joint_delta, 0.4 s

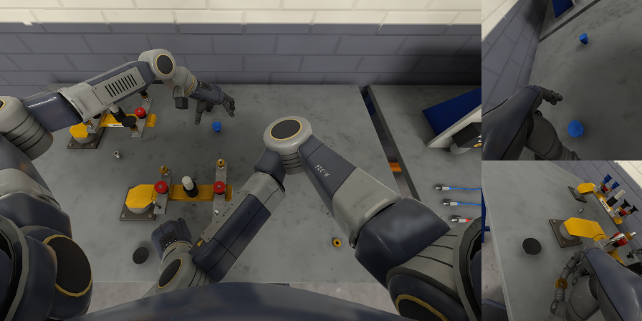R joints -28 65 -102 110 26 -95 99, 169 163 39, 0 0 -100, 76 65 0, 7, tips 17 30 106, 18 59 108, 6 46 63, -10 42 56, -22 42 51. L joints 35 79 -94 71 106 -53 -43, 564 86 75, 0 -1 -100, -34 94 -1, 96, tips 16 13 123, 24 -105 125, 6 -106 126, -10 -40 66, -22 -39 60. Torso joints 611. Base. Head 0 60. Camera 100 2 595, 50 0 -87, 0 -100 0

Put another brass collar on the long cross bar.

R522545567567564440473493t500506497i502490494m500499501r500500500l500500500 L499494498496497503496479t500483501i500513500m500512499r500500500l500500500
